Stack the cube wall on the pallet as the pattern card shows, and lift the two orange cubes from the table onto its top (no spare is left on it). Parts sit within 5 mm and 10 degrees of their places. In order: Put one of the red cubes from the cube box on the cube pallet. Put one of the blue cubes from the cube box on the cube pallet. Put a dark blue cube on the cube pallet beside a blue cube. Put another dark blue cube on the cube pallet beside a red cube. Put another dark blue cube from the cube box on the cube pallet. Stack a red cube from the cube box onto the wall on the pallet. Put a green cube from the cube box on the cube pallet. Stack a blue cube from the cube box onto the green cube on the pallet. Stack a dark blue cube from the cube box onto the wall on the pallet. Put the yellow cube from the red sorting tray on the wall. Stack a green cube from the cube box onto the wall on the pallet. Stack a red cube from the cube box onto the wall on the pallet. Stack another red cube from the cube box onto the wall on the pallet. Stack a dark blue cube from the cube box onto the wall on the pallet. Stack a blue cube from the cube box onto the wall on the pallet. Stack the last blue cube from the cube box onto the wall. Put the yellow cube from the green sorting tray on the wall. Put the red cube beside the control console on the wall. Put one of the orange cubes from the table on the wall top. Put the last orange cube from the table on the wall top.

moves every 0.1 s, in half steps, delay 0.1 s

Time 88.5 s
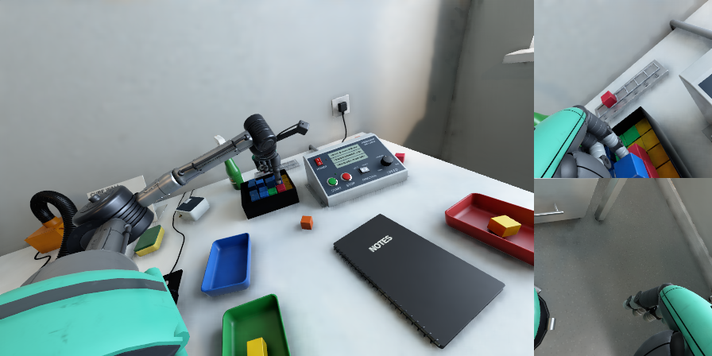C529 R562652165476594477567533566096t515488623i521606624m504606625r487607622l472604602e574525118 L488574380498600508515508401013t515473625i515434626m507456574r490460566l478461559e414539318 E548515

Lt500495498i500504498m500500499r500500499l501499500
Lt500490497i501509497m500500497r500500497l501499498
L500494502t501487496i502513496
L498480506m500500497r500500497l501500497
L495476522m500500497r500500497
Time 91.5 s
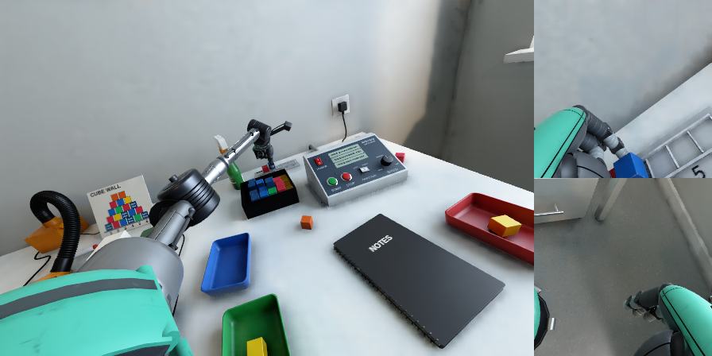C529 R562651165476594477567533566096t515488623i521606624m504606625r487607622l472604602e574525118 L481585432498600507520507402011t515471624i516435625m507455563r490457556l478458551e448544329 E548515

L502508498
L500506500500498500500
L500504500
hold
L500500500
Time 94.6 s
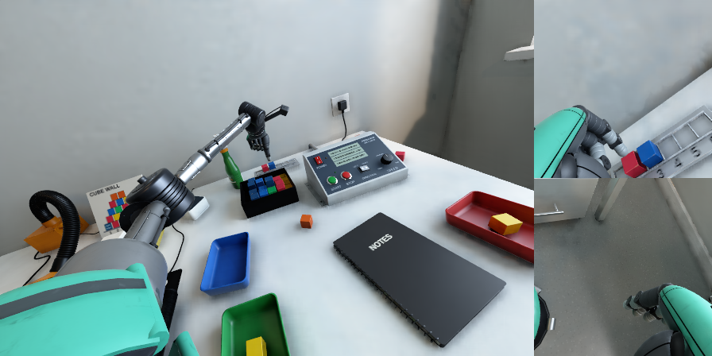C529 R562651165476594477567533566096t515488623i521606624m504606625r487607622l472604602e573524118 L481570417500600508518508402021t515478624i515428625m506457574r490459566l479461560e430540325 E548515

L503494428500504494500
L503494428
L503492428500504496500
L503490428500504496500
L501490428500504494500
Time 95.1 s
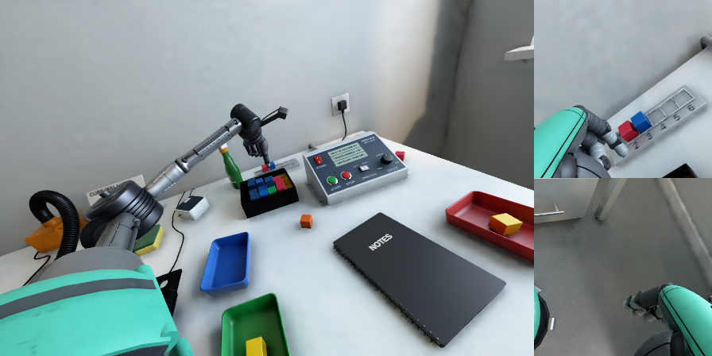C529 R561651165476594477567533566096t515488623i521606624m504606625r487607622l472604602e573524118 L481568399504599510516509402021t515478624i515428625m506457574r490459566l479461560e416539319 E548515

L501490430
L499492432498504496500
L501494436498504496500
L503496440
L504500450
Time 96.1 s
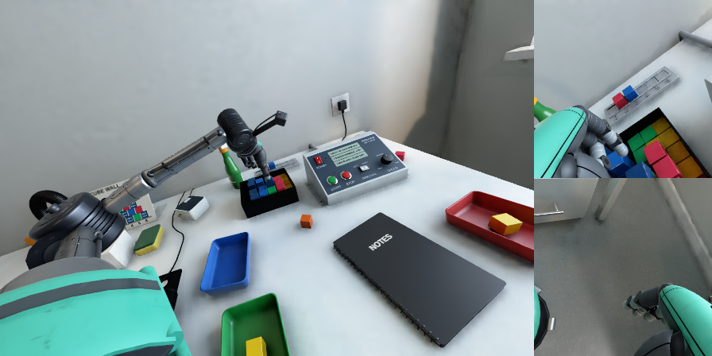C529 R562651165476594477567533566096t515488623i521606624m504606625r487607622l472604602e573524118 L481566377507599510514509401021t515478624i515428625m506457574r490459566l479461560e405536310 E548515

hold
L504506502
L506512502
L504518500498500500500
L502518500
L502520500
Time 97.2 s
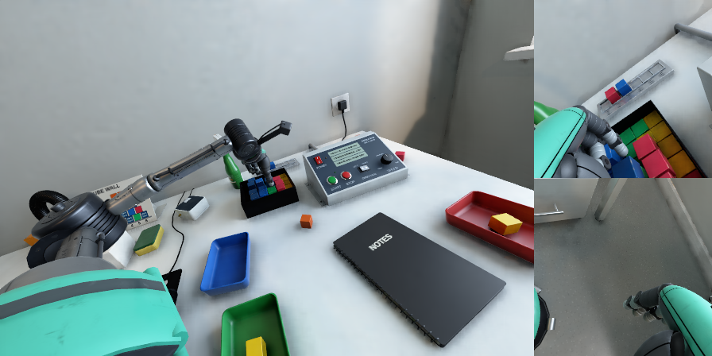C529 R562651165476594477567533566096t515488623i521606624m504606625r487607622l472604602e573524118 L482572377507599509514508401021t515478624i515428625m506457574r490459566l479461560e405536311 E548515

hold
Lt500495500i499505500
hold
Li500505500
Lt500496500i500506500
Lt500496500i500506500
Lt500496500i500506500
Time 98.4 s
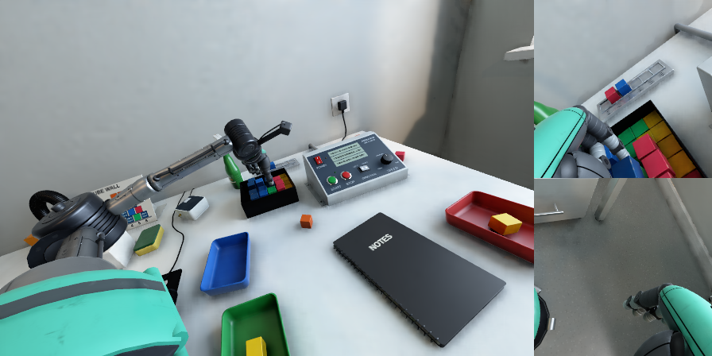C529 R562651165476594477567533566096t515488623i521606624m504606625r487607622l472604602e573524118 L482572378507599509514508401011t515472624i515436625m506456572r490459564l479461558e406536311 E548515

L506484542500498500500m500500497r500500497
L507492560t501486496m500500497l500500498
L507496568m500500497r500500497l500500498
L509498568502498500500
L511496569m500500497r500499497l500499498e541504528
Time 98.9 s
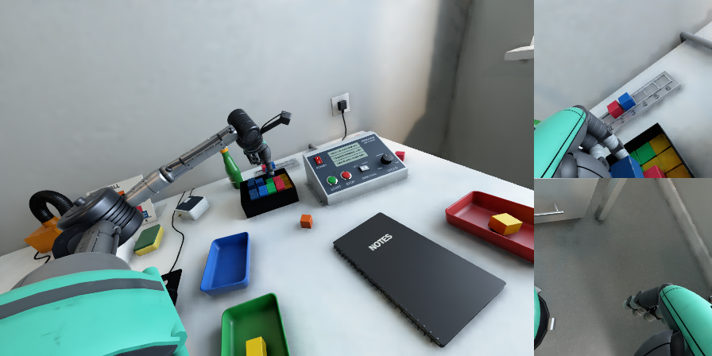C529 R561651164476594477567533566096t515488623i521606624m504606625r487607622l472604602e573524118 L484569390507599508515507401010t515472624i515436625m506456568r490459560l479460554e414539317 E548515

L511498569502498498500
L509500570502498498500m500500497r500499498l500499498
L507506570502496500500
L507504570
L509504570m500499499r500499498l500499499
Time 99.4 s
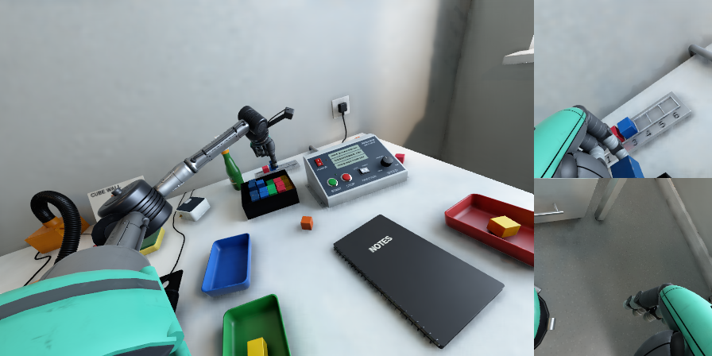C528 R562652165476594477567533566096t515488623i521606624m504606625r487607622l472604602e574526118 L488571408507599509517507402010t515472624i515436625m506456564r490458557l478459552e427541324 E548515

L507508568502498500500
L505516568e557500521
L501526568
L497530566
L499530562502498500500
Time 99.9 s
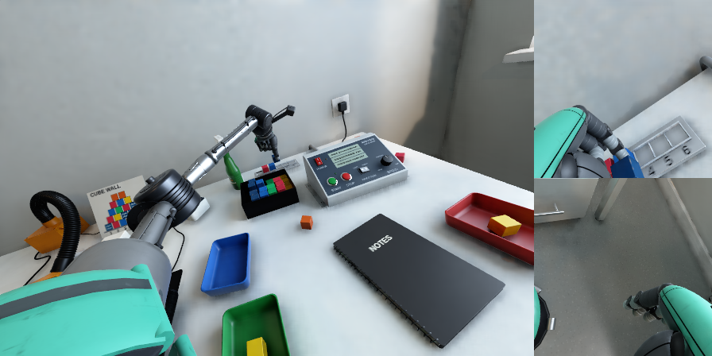C529 R562651165476594477567533566096t515488623i521606624m504606625r487607622l472604602e574525118 L490574425507599509518507402011t515472624i515436625m506455563r490458556l478458551e442542328 E548515

L500532550
L501536532
L497536516
L498530506
L500520502
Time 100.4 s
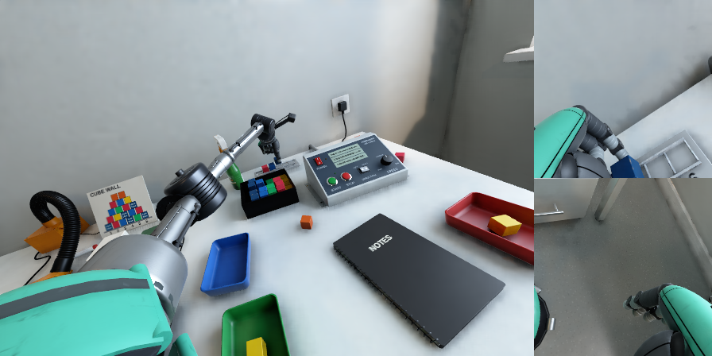C529 R562651165476594477567533566096t515488623i521606624m504606625r487607622l472604602e574525118 L490583433507599509519507402011t515472624i515436625m506455563r490458556l478458551e452543329 E548515

hold
L500502500
hold
hold
L500502502500502502500
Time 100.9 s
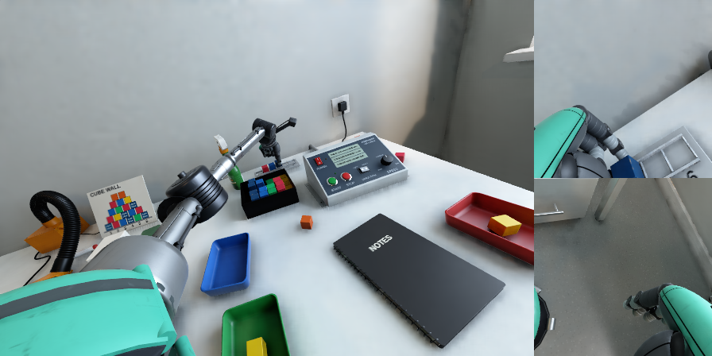C529 R562651165476594477567533566096t515488623i521606624m504606625r487607622l472604602e574525118 L490585434507599509519508402011t515472624i515436625m506455563r490458556l478458551e451544329 E548515

L498504502498504504500
L498506502
L498506502
L498506500
L498506500
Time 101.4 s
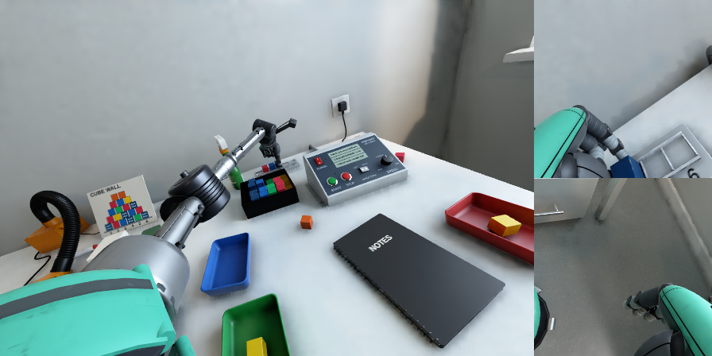C529 R562651165476594477567533566096t515488623i521606624m504606625r487607622l472604602e574525119 L490586434506599509517508402011t515472624i515436625m506455563r490458556l478458551e453544329 E548515

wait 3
Lt501490498i501509498
Lt500497499i500503499
Lt500501500i500499500
Lt500501500i500499500
Lt500502500i500498500
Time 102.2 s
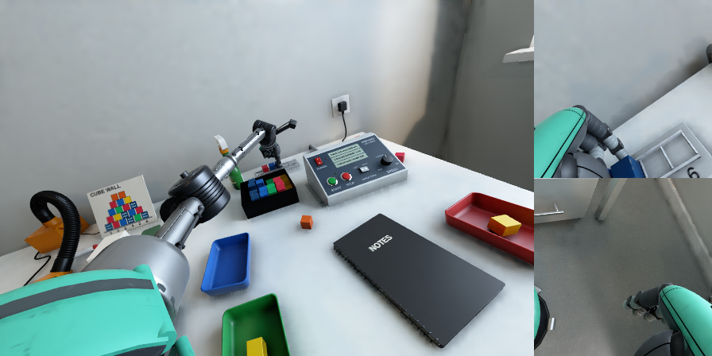C529 R562651165476594477567533566096t515488623i521606624m504606625r487607622l472604602e574525118 L489587434505599508517507402014t515474624i515434625m506455563r490458556l478458551e453544329 E548515

Lt500502500i500498500
Lt500504500i500496500m500500502r500501502l500501501
Li500496500m500501506r500503503
Lm500500506r500501506l501502505
Li500498500m500500506r500501504l501501503
L500498500m500500502l501501506
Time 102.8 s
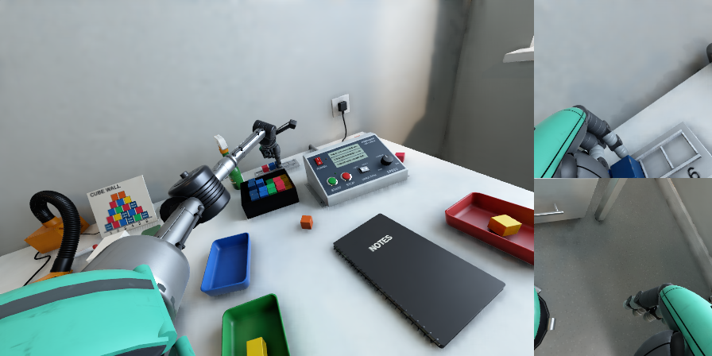C529 R562651165476594477567533566096t515488623i521606624m504606625r487607622l472604602e574525118 L489587434505599508517507402020t515478624i515429625m506456569r490460560l478460554e453544329 E548515

L500484500m500500502r500499504
L500468498m500500502r500499504l500501504
L502446494l500500502
L502436490500502500500m500500502r500500502
L501440486500506502500m500500502r500501501
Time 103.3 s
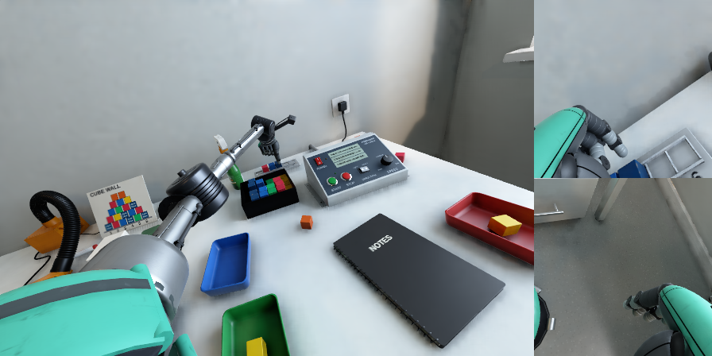C529 R562651165476594477567533566096t515488623i521606624m504606625r487607622l472604602e574525118 L490579433506599509517508402020t515478624i515429625m506456572r490459565l479461559e452541329 E548515

L499454480500512504500
L495476474500522504500m500500502
L491492468502530504500e432500489
L488498463502532506500
L488496459500534506500
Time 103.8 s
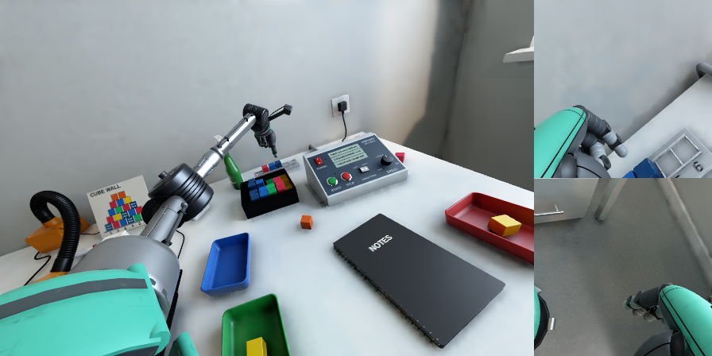C529 R562651165476594477567533566096t515488623i521606624m504606625r487607622l472604602e574525118 L488572427503600509500509400020t515478624i515429625m507456574r490460566l479461559e439541327 E548515

L488496455500534506500
L488500455500534506500
L488498457500534506500
L488498459500534504500
L490498460500532504500
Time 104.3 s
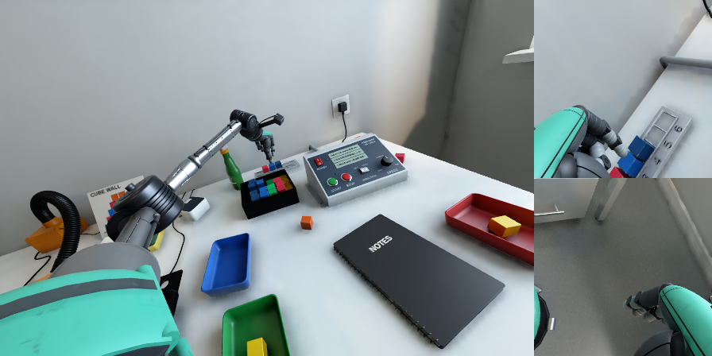C528 R562652165476594477567533566096t515488623i521606624m504606625r487607622l472604602e574525118 L485571417500600510471509405020t515478624i515429625m507456574r490460566l479461559e424541323 E548515

L490498460500532506500
L490496460502534506500
L486496459502534506500
L486498459500534506500
L486498461500532506500
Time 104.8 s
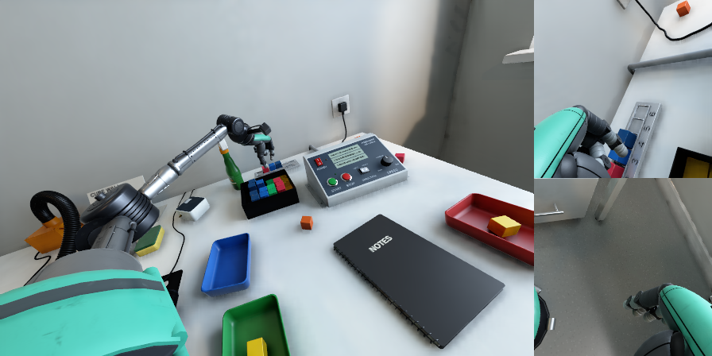C528 R562652165476594477567533566096t515488623i521606624m504606625r487607622l472604602e574525118 L482571407498599512445509417020t515478624i515429625m507456574r490460566l479461559e414539317 E548515

L484500465500532504500
L481500471502534504500
L477502477502534504500
L475502483504534502500
L473504487504532502500
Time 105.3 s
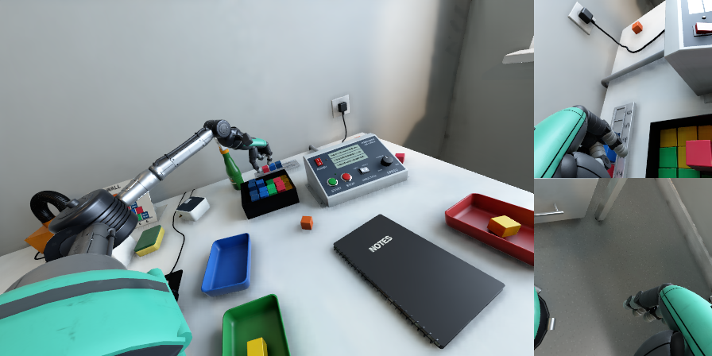C528 R562652165476594477567533566096t515488623i521606624m504606625r487607622l472604602e574525118 L477571400497599515423507436020t515478624i515429625m507456574r490460566l479461559e407537312 E548515

L473504487504532502500
L473502487504534502500
L471500485504534502500e489502487
L469502485504534502500
L471504485504532504500
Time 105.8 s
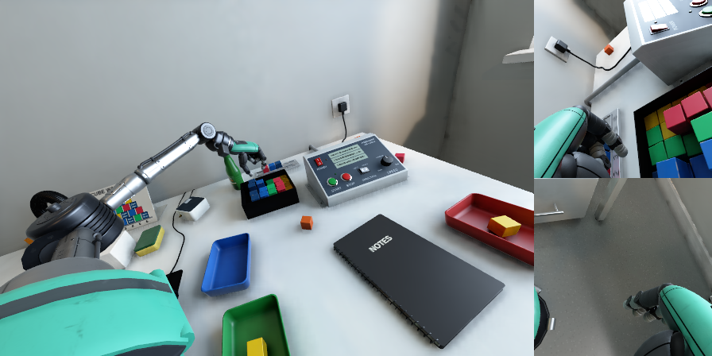C529 R561651165476594477567533566096t515488623i521606624m504606625r487607622l472604602e574525118 L469571396501598519408508461020t515478624i515429625m507456574r490460566l479461559e403535309 E548515

L476500489504530502500
L480502491504526502500
L486508495502518502500
L490512498
L494510498
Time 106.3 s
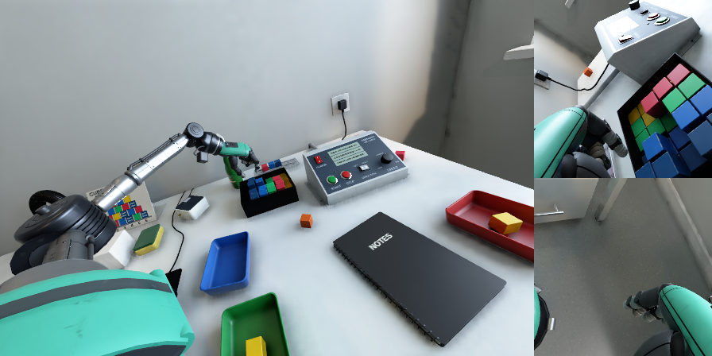C529 R561650164476594477567533566096t515488623i521606624m504606625r487607622l472604602e573524118 L464572394503598522402507482020t515478624i515429625m507456574r490460566l479461559e402535308 E548515

L496502498500502500500
hold
L500500500500500500500
hold
hold
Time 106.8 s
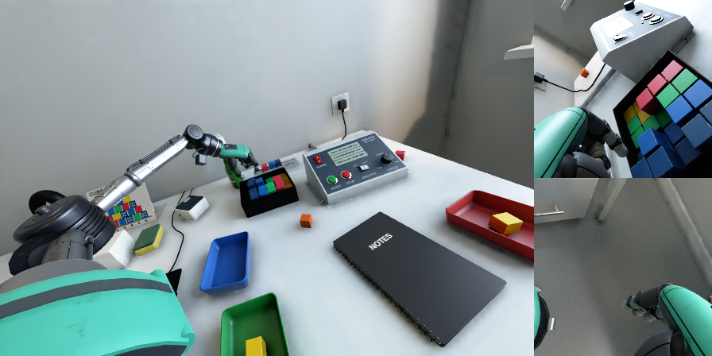C529 R561650164476594477567533566096t515488623i521606624m504606625r487607622l472604602e573524118 L463573394503598522402507483020t515478624i515429625m507456574r490460566l479461559e402535308 E548515

hold
L502504498
L502508498
L500514498
L498518500
L498522500
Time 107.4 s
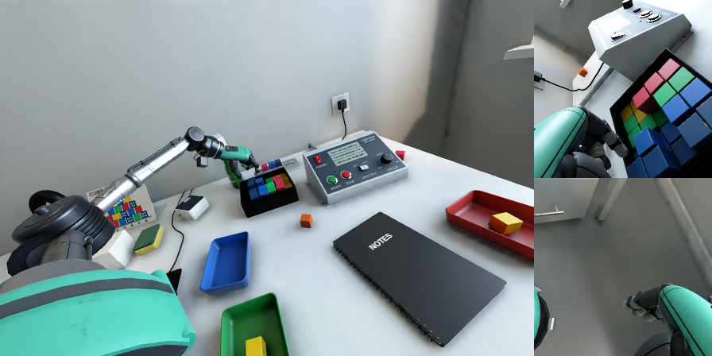C529 R561650164476594477567533566096t515488623i521606624m504606625r487607622l472604602e573524118 L463575394503598522402507482020t515478624i515429625m507456574r490460566l479461559e402534307 E548515

L500520498
L500516498
L500510498
hold
hold
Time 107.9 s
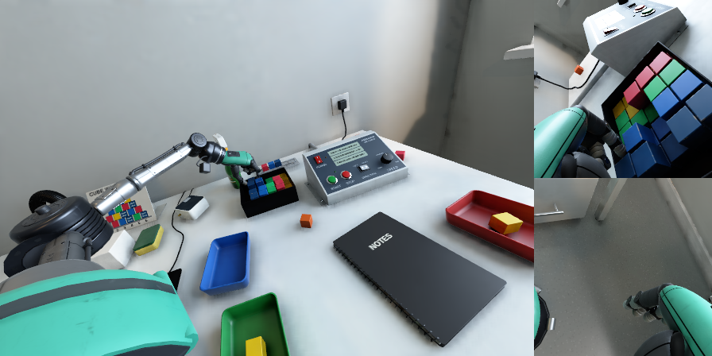C529 R561650164476594477567533566096t515488623i521606624m504606625r487607622l472604602e573524118 L463579393503598522402507483020t515478624i515429625m507456574r490460566l479461559e402534307 E548515

hold
Lt500495500i500505500
hold
Li500505500
Lt500496500i500505500
Lt500496500i500505500
Lt500501500i500501500
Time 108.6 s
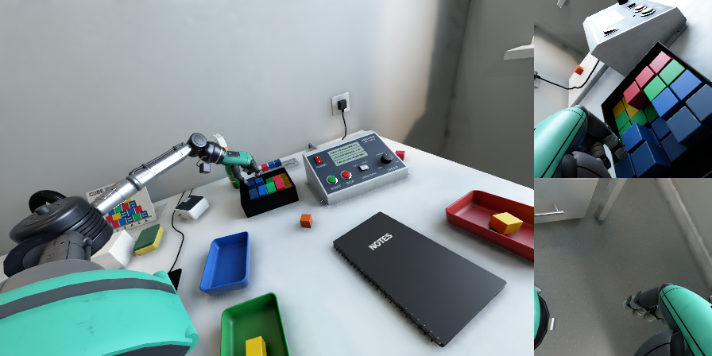C529 R561650164476594477567533566096t515488623i521606624m504606625r487607622l472604602e573524118 L463579393503598522402507483013t515473624i515434626m507456574r490460566l479461559e402534307 E548515

Lt501496499i501505499m500500499
Lt501491497i502510497m500500497r500500497l500500498
Lt501486496i502513496l501500497
Lm500500497r500500497
Lt501487497i501512496m500500497r500500497l501499498
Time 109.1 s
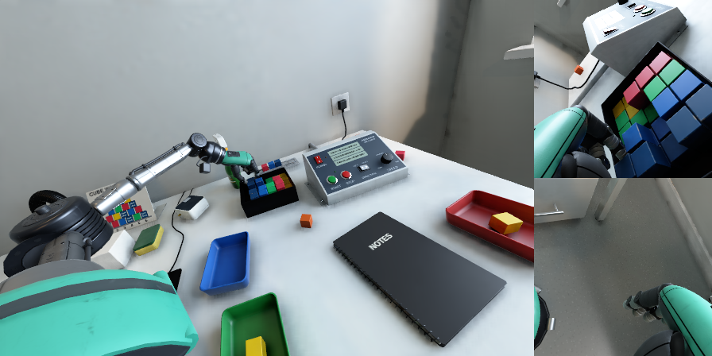C529 R561650164476594477567533566096t515488623i521606624m504606625r487607622l472604602e573524118 L463579393503598522402507483011t515472624i516436625m507456572r490460563l479461557e402534307 E548515

Lm500500497r500500497l500500498
L500492500m500500497l500500498
L500478500m500500497r500500497l500500498
L500460502
L504446504m500500497r500499497l500499498
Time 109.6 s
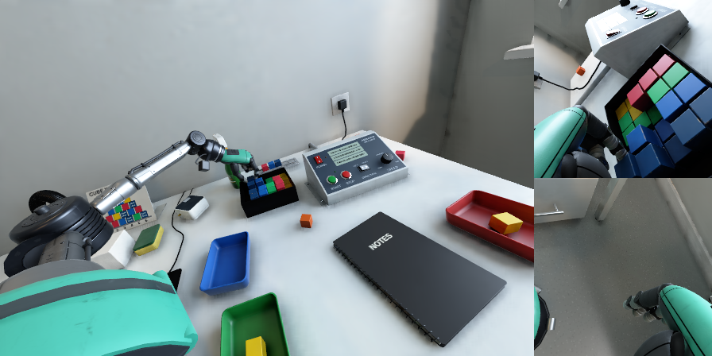C529 R561650164476594477567533566096t515488623i521606624m504606625r487607622l472604602e573524118 L463576393503598522402507483011t515472624i515436625m507456567r490460560l479460554e402534307 E548515

L506448508500492500500
L508466510500478500500m500500497l500499498
L508486510500468500500r499499499
L509496512500466500500
L509498514500466500500m500499499l500499499
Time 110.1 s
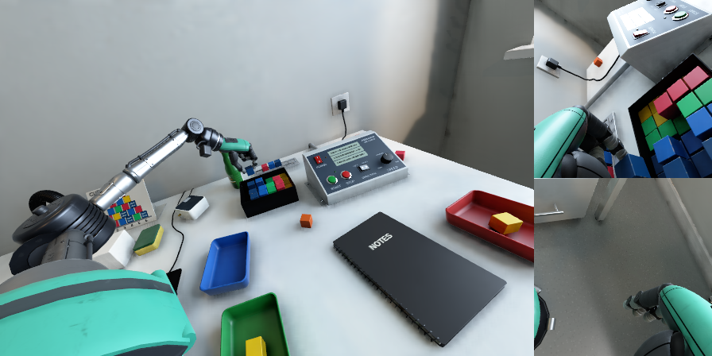C529 R561650164476594477567533566096t515488623i521606624m504606625r487607622l472604602e573524118 L465568396500598522406507468011t515472624i515436625m507456564r490459557l479459552e402534308 E548515

L511498517500466500500r500499499
L511498517500466500500
L513498517500466500500
L513498517502466500500
L511498517502466500500
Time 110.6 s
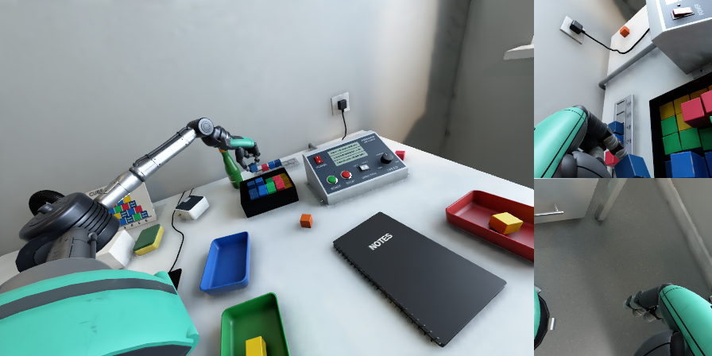C529 R561650164476594477567533566096t515488623i521606624m504606625r487607622l472604602e573524118 L468567400493598520421507439011t515472624i515436625m507455563r490458556l478458551e404535309 E548515

L509498516500464500500
L507498516500464500500
L505500516500466500500
L501500516500466500500
L499500516500466502500
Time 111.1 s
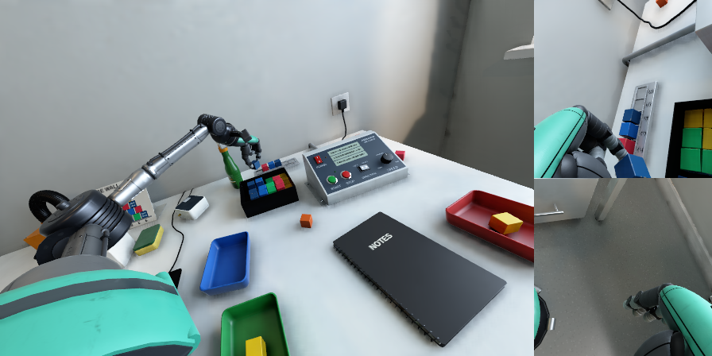C529 R561650164476594477567533566096t515488623i521606624m504606625r487607622l472604602e573524118 L470567404487598517443507418011t515472624i515436625m507455563r490458556l478458551e408537313 E548515

L499498516502466502500e519502517
L499498516502466500500
L499498514500466500500
L499504514500466500500
L497502518500466502500
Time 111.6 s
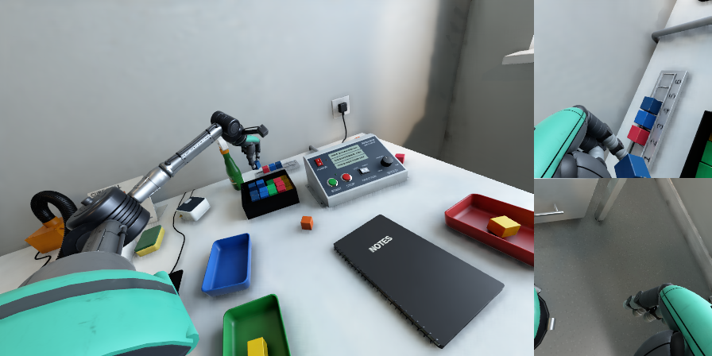C528 R562652165476594477567533566096t515488623i521606624m504606625r487607622l472604602e574526119 L470569408483598512469507405011t515472624i515436625m507455563r490458556l478458551e414540318 E548515

L495500518500466502500e529502521
L497500518500464500500
L497504524502466500500
L494514536500470500500
L492522548500474502500
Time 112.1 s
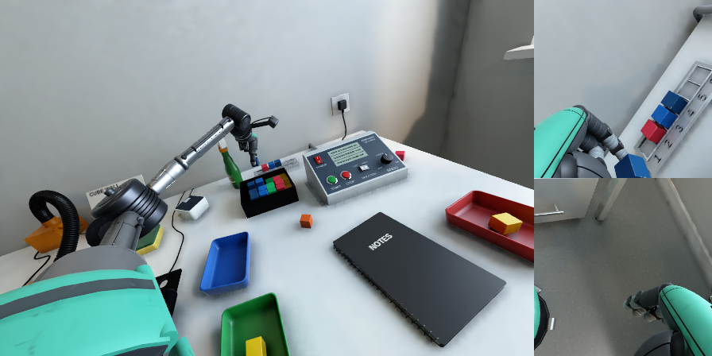C529 R561650164476594477567533566096t515488623i521606624m504606625r487607622l472604602e573524118 L468569414480598507498507400011t515472624i515436625m507455563r490458556l478458551e423540322 E548515

L495526560500476502500
L495532566502478502500
L493534568502478500500
L492538554502482500500
L497542532502490500500
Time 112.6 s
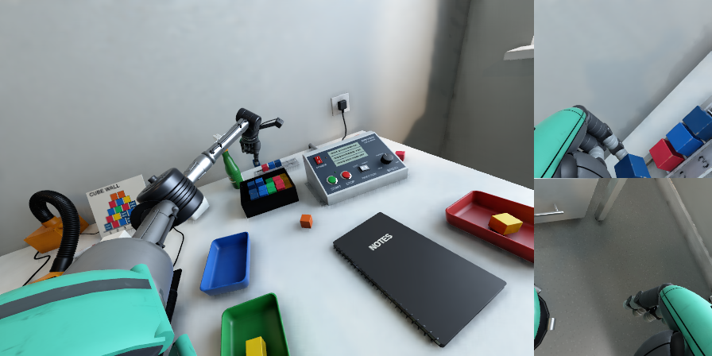C529 R561651164476594477567533566096t515488623i521606624m504606625r487607622l472604602e573524118 L467577429479598502517506402011t515472624i515436625m507455563r490458556l478458551e442541328 E548515

L497542514
L498534504
L500524500
hold
hold
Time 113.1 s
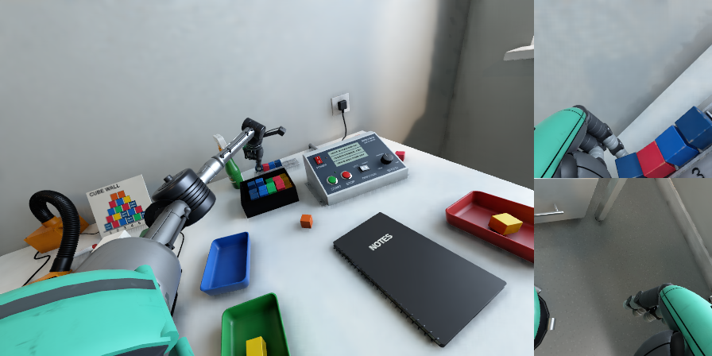C529 R561651164476594477567533566096t515488623i521606624m504606625r487607622l472604602e573524118 L467584430478598503519507402010t515471624i515437625m507455563r490458556l478458551e444544328 E548515

hold
hold
L496498500
L492496498500500502500
L492496498498500506500
